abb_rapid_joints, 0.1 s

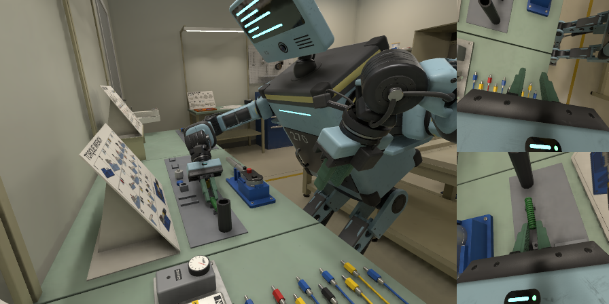R joints 99 35 -79 107 -91 51 -26, 477 7 28, 0 71 -71, 100 0 0, 16. L joints 114 97 -65 135 124 -83 -49, 315 319 174, 0 -46 -89, -100 0 0, 30. Torso joints 330. Base. Camera 631 651 368, -31 -91 -28, -94 34 -6
T_ROB_R: MoveAbsJ [99.2,35.0,-79.4,107.3,-90.7,50.9,-26.1], vmax, fine, tool0;
T_ROB_R: g_MoveTo 15.7;
T_ROB_L: MoveAbsJ [113.6,97.1,-64.7,135.4,123.8,-82.7,-49.3], vmax, fine, tool0;
T_ROB_L: g_MoveTo 30.0;
Set_torso [330.3];
Set_base [0.0,0.0,0.0];

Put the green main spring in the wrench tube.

T_ROB_R: MoveAbsJ [99.9,35.5,-78.9,108.0,-90.1,51.6,-25.6], vmax, fine, tool0;
T_ROB_R: g_MoveTo 0.0;
Set_base [0.0,-0.1,0.0];
